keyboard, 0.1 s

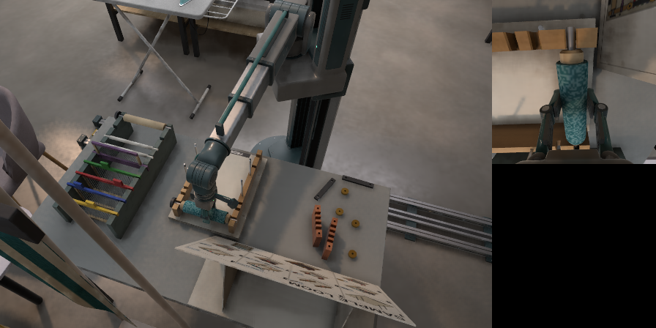R -131 1049 563, 0 100 0, -32 -1 -95, 40. Base. Camera 1109, -1 81 59, 100 1 0

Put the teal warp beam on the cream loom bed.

> x9
